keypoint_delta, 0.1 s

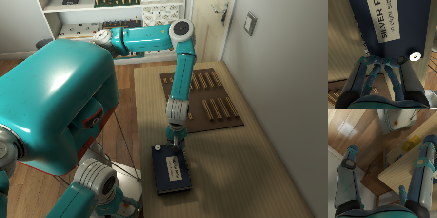R -152 649 189, -1 100 -1, 99 2 16, 126, tips 0 -72 123, 95 0 110, 0 72 123, -95 0 110. L 46 723 463, 1 100 0, -76 0 -65, 11, tips 0 11 120, 12 0 121, 0 -14 121, -16 0 122. Base. Camera 1549, 0 74 67, 100 0 0

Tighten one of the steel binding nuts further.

R501500500499501500499501500t500501500i501500499m500499500r498500498 L500504500508500507491500492t500504500i499500497m500502497r504500497 B500500500
